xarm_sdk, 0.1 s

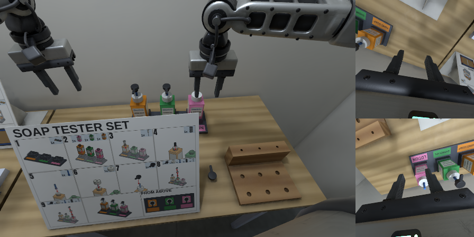R 447 -216 227, 4 -3 -100, 29 96 -2, 48. L 556 168 252, 0 0 -100, 2 100 0, 50. Base. Head -17 49. Camera 115 -23 536, 63 -20 -75, -30 -96 0
right.set_servo_cartesian([446.7, -216.4, 226.7, -178.9, 2.9, 163.0])
right.set_gripper_position(374)
left.set_servo_cartesian([555.5, 168.1, 252.1, -180.0, 0.0, 179.1])
left.set_gripper_position(387)
base.move(0.0, 0.0, 0.0)
head.move(-17.2, 48.7)

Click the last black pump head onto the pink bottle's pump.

right.set_servo_cartesian([422.4, -213.3, 220.7, -178.8, 3.4, 184.0])
left.set_servo_cartesian([555.5, 168.0, 252.3, -180.0, 0.0, 179.1])
